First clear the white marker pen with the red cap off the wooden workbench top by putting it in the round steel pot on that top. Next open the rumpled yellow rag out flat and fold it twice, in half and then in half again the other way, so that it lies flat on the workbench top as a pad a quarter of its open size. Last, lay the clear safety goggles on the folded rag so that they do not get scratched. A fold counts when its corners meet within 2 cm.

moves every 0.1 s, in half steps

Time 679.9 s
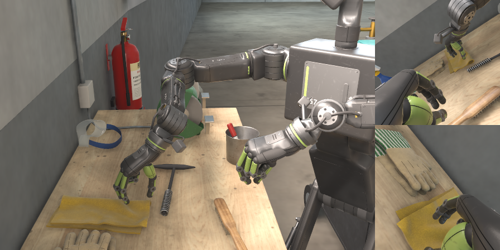C523 R465647482499600500409499458049t515515625i524579626m506579626r490540566l479539559e494587569 L536617452480597513598520500006t515464625i524443625m506443625r490460566l478461560e641566421

R507504519500420500500
R507504519498422501500
R504506518498430501500
R503508514498442501500
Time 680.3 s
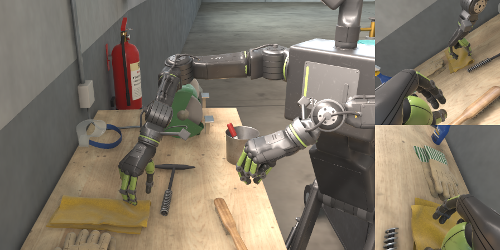C523 R466649486499600499446498416050t515515625i524579626m506579626r490540566l479539559e493587581 L535617452480597513598520500006t515464625i524443625m506443625r490460566l478461560e641566421

R502514506498464501500
R502520499500484500500
R503514497
hold
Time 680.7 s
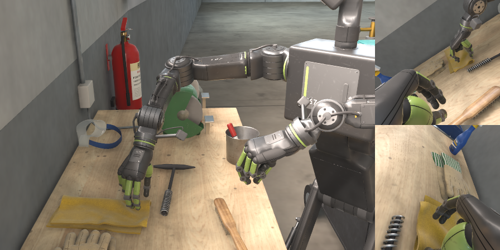C523 R466652486499600498461498408050t515515625i524579626m506579626r490540566l479539559e494589581 L535617452480597513598520500006t515464625i524443625m506443625r490460566l478461560e641566421

hold
hold
R504506501
R506514498 L503498501
R504516494
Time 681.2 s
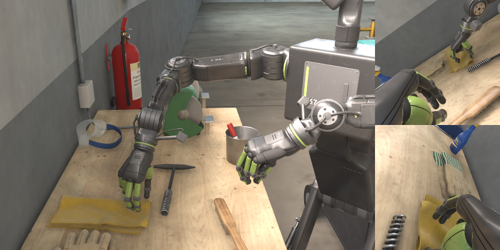C523 R466654486499600498461498408050t515515625i524579626m506579626r490540566l479539559e494590581 L535617452480597513598520500006t515464625i524443625m506443625r490460566l478461560e641566421

R502512493
R500510489
R499508485
R499506485
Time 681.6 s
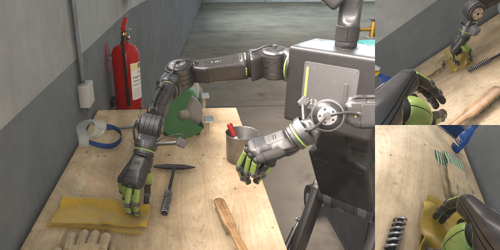C523 R465657483499600498461498408050t515515625i524579626m506579626r490540566l479539559e494591578 L535617452480597513598520500006t515464625i524443625m506443625r490460566l478461560e641566421

R500504487
R502502493
hold
hold
hold
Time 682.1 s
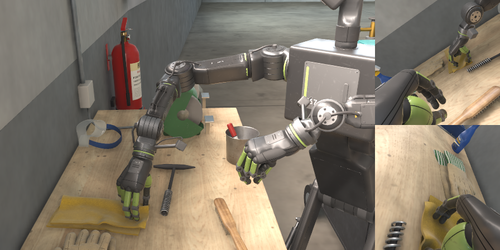C523 R465658482499600498461498408050t515514625i524579626m506579626r490540566l479539559e494592576 L535617452480597513598520500006t515464625i524443625m506443625r490460566l478461560e641566421

R502500499
R502502499
R503504501t501500500
hold
R503502501
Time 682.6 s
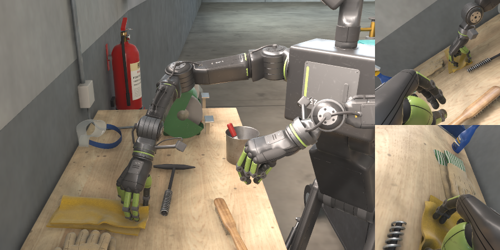C523 R465658482499600498461498408050t515514624i524579626m506579626r490540566l479539559e494592576 L536617452480597513598520500006t515464625i524443625m506443625r490460566l478461560e641566421

Rt501498500i500503500m500504500
R501504497i500504499m500504499
R501504496t501495499i500507499m500507499
R502504495t501495499i500506499m500506499
